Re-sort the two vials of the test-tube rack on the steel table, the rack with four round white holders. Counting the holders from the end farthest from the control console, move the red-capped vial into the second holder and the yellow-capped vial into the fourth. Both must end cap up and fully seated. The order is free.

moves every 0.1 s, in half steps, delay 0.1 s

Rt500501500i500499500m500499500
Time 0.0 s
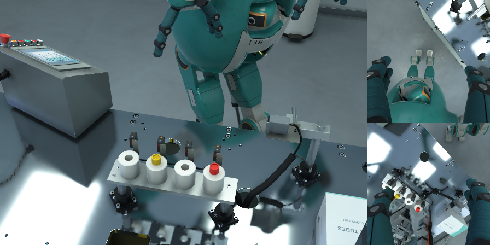C544 R503635453500600499584500554126t500425646i512574647m488574647e455588510 L582638494499600501416500446126t500575645i512426647m488426647e640597538

R502500496500502500500t500509500i500491500m500491500
R503502490500504500500t500512500i500488500m500488500e498508484
R507506477500508500500t500511500i500489500m500489500e498516468
R510510460500512500500t500508499i500490499m500490499e503520455
R512512450502516499500t500507500i500489500m500489500e509522446
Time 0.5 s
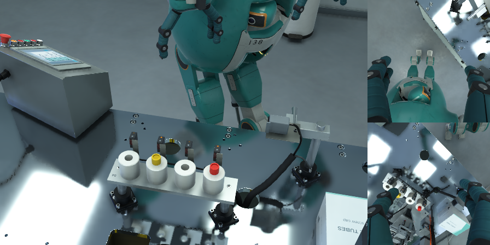C544 R504636450500600500586500550107t500437646i512561647m488561647e455589506 L582638494499600501416500446126t500575645i512426647m488426647e640597538

R515514443500520497500t500506500i500489500m500489500e521512451
R515516438499522498500t500506500i500488500m500488500e534498462
R518516438500522500500t500507500i500489500m500489500e540494464
R518518438499522498500t500508500i500489500m500489500e537502459
R515522438499522498500t500508500i500488500m500488500e535508460
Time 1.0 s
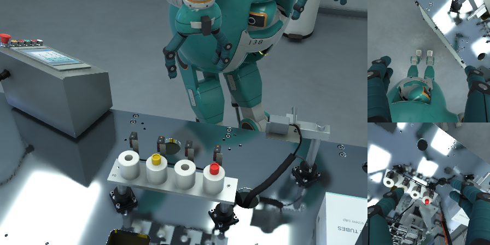C544 R508640434501600501594499533080t500447646i512545647m488545647e462591494 L582638494500600501416500446126t500575645i512426647m488426647e640596538

R514524439499522498500t500509500i500488500m500488500e535512460
R515524441499522498500t500509500i500495500m500495500e539512462
R516526442499522498500t500509500i500495500m500495500e538514464
R515528443499520498500t500510500e538516464
R513534445499520498500t500503499i500495499m500495499e538520464
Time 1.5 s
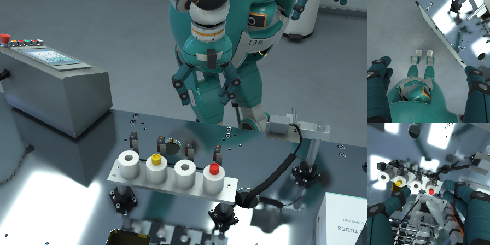C544 R513647418502600500599498513056t500460646i512533647m488533647e473594483 L582638494500600501416500446126t500575645i512426647m488426647e640597538

R514538449499522498500t500514497i500487497m500487497e536524465
R513540452499522498500t500503500i500498500m500498500e530528467
R513542457499520498500t500513498i500493499m500493499e528526471
R507544467499518498500t500498501i500507501m500507501e521522479
R506544475499516498500e513524480
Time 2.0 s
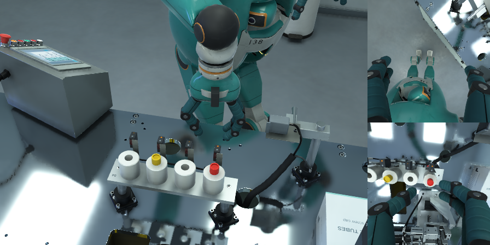C544 R516658405503600500600497493036t500472644i512525646m488525646e483601473 L582638494499600501416500446126t500575645i512426647m488426647e640596538

R504538482499514498500i500506501m500506501e503522485
R501534489499512498500
R501530494500510500500
R500524497500508500500
R502516499500506500500
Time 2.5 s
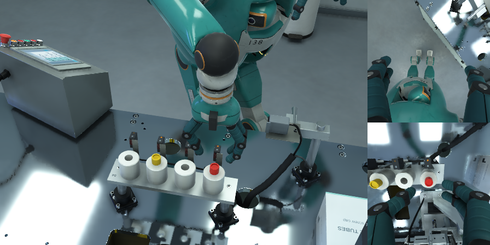C544 R517668401504600500598496482046t500468645i512531647m488531647e485606470 L582638494499600501416500446126t500575645i512426647m488426647e640597538

R500510500
R500506500500502500500
R500502500
hold
hold
R500512500t500505500i500495500m500495500
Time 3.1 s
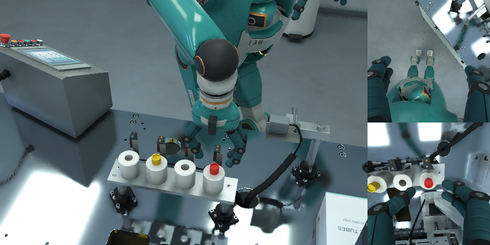C544 R517670401504600500598496479046t500468645i512531647m488531647e485606470 L582638494499600501416500446126t500575645i512426647m488426647e640597538

R498526501
R498532501i500495500m500495500
R499528498t500505500i500495500m500495500
R500522500t500504500i500495500m500495500
R500518500t500504500i500495500m500495500
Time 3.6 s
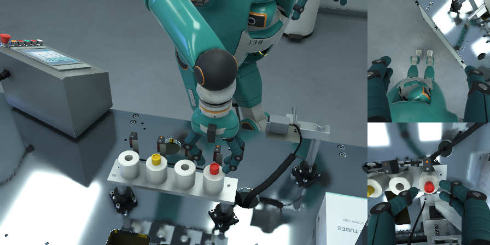C544 R517675401504600500598496479035t500473645i512526647m488526647e484607469 L582638494499600501416500446126t500575645i512426647m488426647e640597538

R500512500t500504500i500495500m500495500
R500506500t500504500i500495500m500495500
Rt500504500i500495500m500495500
Rt500504500i500495500m500495500
Rt500504500i500495500m500495500
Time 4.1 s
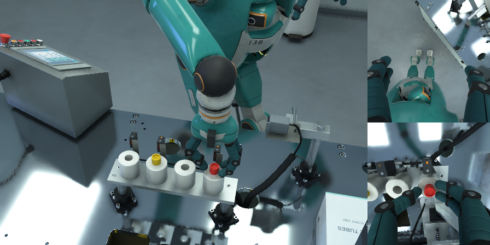C544 R517678401504600500598496479022t500479645i512518647m488518647e484608469 L582638494499600501416500446126t500575645i512426647m488426647e640597538

Rt500504500i500495500m500495500
Rt500504500i500495500m500495500
Rt500502500i500495500m500495500
Ri500499499m500499499
R500494500
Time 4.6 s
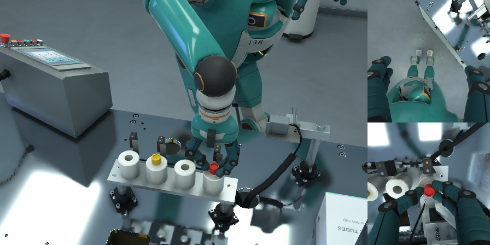C544 R517678401504600500598496479013t500483646i512513647m488513647e484608469 L582638494499600501416500446126t500575645i512426647m488426647e640597538

R500486500t500501499
R500464500
R500442500
R500422500
R500414500500498500500
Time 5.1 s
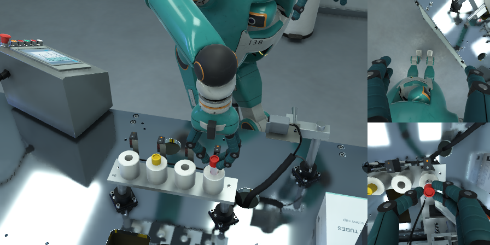C544 R517670401504600499598496479013t500483645i512513646m488514646e485606470 L582638494499600501416500446126t500575645i512426647m488426647e640597538

R502420499
R500434500
R491452502
R477466503
R459482506e469500506
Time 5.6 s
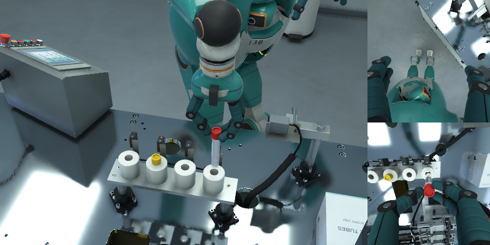C544 R516651401504600499598496480013t500483645i512513646m488514646e489602471 L582638494499600501416500446126t500575645i512426647m488426647e640597538

R447494510
R446500511
R455504510
R469510506
R482514503
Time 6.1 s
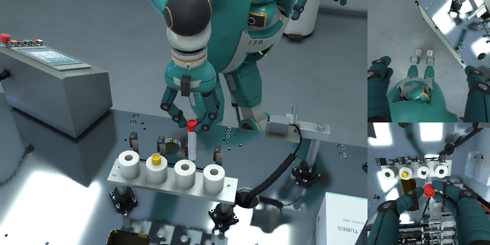C544 R504649403504600499598496480013t500483645i512513646m488514646e478602474 L582638494499600501416500446126t500575645i512426647m488426647e640597538

hold
hold
hold
hold
hold
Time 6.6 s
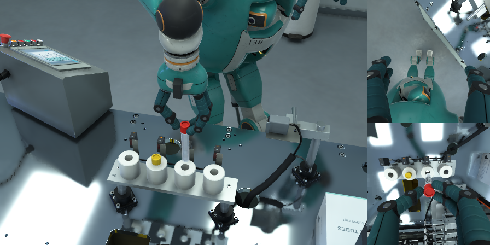C544 R501651404504600499598496480013t500483645i512513646m488514646e476602475 L582638494499600501416500446126t500575645i512426647m488426647e640596538

R501514502501500502500
R502526503500500503500
R501528502500500503500
R500522500
R500520500
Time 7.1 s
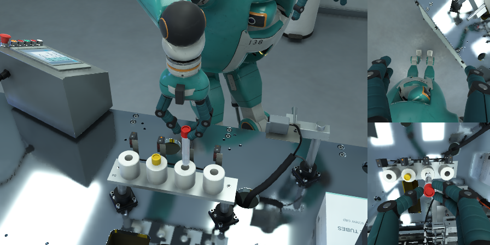C544 R502655404502600500598498480013t500483645i512513646m488514646e475603475 L582638494499600501416500446126t500575645i512426647m488426647e640596538

R500518500
hold
R500504500
R500502500
hold
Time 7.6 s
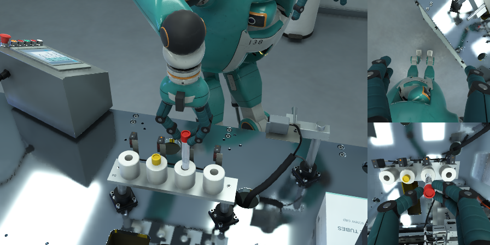C544 R502658404502600500598498480013t500483645i512513646m488513646e474604474 L582638494499600501416500446126t500575645i512426647m488426647e640596538

R500498500
R500486500
R500470500
R500466500
R500474500
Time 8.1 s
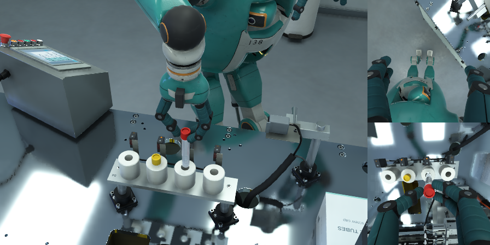C544 R502655404502600500598498480013t500483645i512513646m488513646e475603475 L582638494499600501416500446126t500575645i512426647m488426647e640597538

R500486500
hold
hold
R500512497
R500524497500500503500
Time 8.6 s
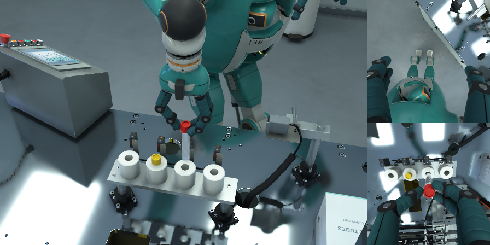C544 R502652404502600500598498480013t500483645i512513646m488513646e476602475 L582638494499600501416500446126t500575645i512426647m488426647e640596538

R499528498
R500524500
R500520500
R500516500
R500510500
